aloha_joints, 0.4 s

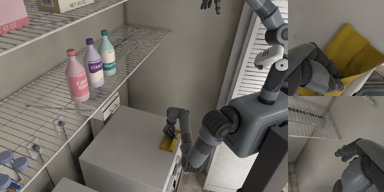R joints 154 28 -98 37 120 -102 40, 512 3 1691, 0 0 -100, 100 0 0, 96, tips 17 -13 122, 29 106 124, 6 107 125, -18 107 121. L joints 2 13 -20 105 11 -100 54, 438 177 885, -48 -30 -83, -71 -42 56, 0, tips 16 -38 125, 24 -51 125, 6 -50 126, -13 -47 121. Torso joints 798. Camera -410 765 1955, 75 -32 -58, -38 -92 1
[0.034, 0.230, -0.352, 1.839, 0.199, -1.744, 0.947, 0.00, 0.016, -0.038, 0.125, 0.024, -0.051, 0.125, 0.006, -0.050, 0.126, -0.013, -0.047, 0.121, 2.686, 0.495, -1.718, 0.638, 2.101, -1.776, 0.702, 1.00, 0.017, -0.013, 0.122, 0.029, 0.106, 0.124, 0.006, 0.107, 0.125, -0.018, 0.107, 0.121, 0.798]

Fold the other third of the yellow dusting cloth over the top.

[0.135, 0.231, -0.248, 1.714, 0.307, -1.792, 0.915, 0.00, 0.018, -0.055, 0.119, 0.023, -0.042, 0.122, 0.006, -0.045, 0.123, -0.013, -0.047, 0.121, 2.686, 0.494, -1.717, 0.637, 2.101, -1.776, 0.701, 1.00, 0.017, -0.013, 0.122, 0.029, 0.106, 0.124, 0.006, 0.107, 0.125, -0.018, 0.107, 0.121, 0.798]
